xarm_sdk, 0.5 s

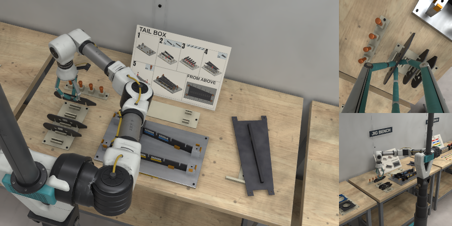R 534 188 95, 1 0 -100, -100 0 -1, 9, tips 0 -5 199, 12 8 199, -11 8 199. Base. Camera -379 -410 1446, 57 11 -81, 27 -96 6
arm.set_servo_cartesian([534.2, 187.8, 94.9, -179.5, 0.2, -89.9])
arm.set_gripper_position(42)
arm.move_thumb(0.0, -4.5, 198.7)
arm.move_index(11.7, 7.6, 199.3)
arm.move_middle(-11.3, 7.7, 199.3)
base.move(0.0, 0.0, 0.0)

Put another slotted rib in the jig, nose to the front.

arm.set_servo_cartesian([508.6, 88.3, 133.9, -180.9, 0.2, -66.5])
arm.set_gripper_position(0)
arm.move_thumb(0.0, 5.7, 194.6)
arm.move_index(9.0, 0.0, 197.2)
arm.move_middle(-7.6, -0.1, 197.0)
base.move(-0.1, -0.1, 0.0)
